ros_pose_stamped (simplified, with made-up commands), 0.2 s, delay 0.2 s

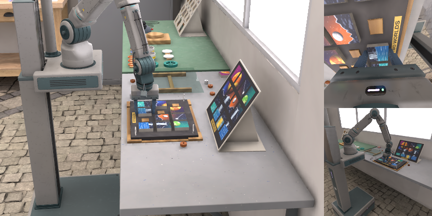R 349 -308 32, 1 20 -98, -100 4 0, 61. Base. Camera 227 -2016 822, 10 90 -41, 99 -11 0
pose: {position: {x: 0.3487, y: -0.3085, z: 0.0318}, orientation: {x: -0.690, y: 0.716, z: 0.071, w: 0.073}}
gripper: {position: 0.0611}
base: {forward: 0.0000, left: 0.0000, turn_left: 0.000}

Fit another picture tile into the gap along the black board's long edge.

pose: {position: {x: 0.3551, y: -0.3080, z: 0.0658}, orientation: {x: -0.689, y: 0.718, z: 0.072, w: 0.073}}
base: {forward: -0.0001, left: 0.0000, turn_left: 0.000}
